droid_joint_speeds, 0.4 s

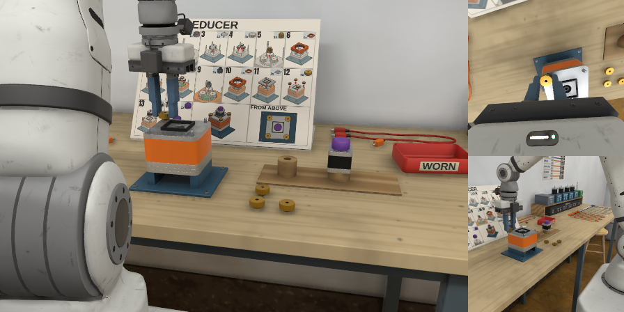R joints -10 18 107 0 55 -162, 539 87 121, 0 0 -100, -14 -99 0, 23. Torso joints 405. Base. Camera -222 -220 334, 91 21 -35, 22 -97 -1

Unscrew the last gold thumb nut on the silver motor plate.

[0.00, 0.00, 0.00, 0.00, 0.01, 0.09, 0.69, 0.000, 0.000, 0.000, 0.000]
